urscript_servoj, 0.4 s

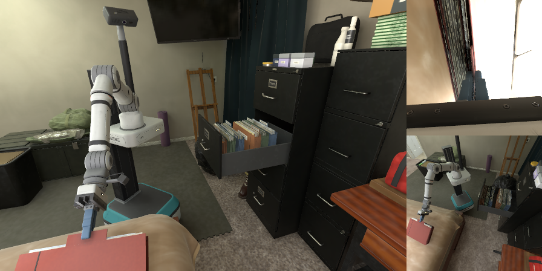R joints 51 58 80 0 -16 90, 578 -641 221, 53 -66 -53, 33 -41 85, 3. Torso joints 505. Camera 1042 -816 655, -45 81 -38, 88 47 -3
servoj([0.8921, 1.0079, 1.3969, -0.0015, -0.2760, 1.5696])
rq_move(249)
set_torso([0.505])

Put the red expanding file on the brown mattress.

servoj([0.8897, 1.1349, 1.5726, 0.0032, -0.8786, 1.5651])
rq_move(255)
